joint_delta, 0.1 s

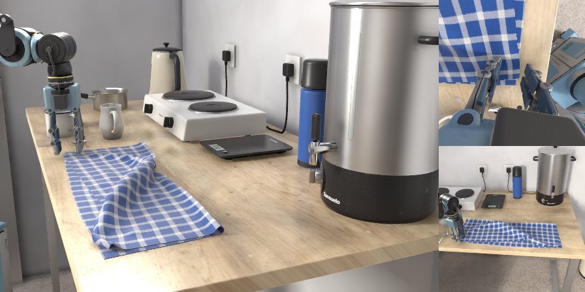R joints -15 -10 108 1 88 76, 685 122 913, 2 2 -100, -87 -49 -3, 44. Camera 1556 -955 1273, -36 89 -26, 93 38 0

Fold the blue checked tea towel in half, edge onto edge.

R501500506500500463500
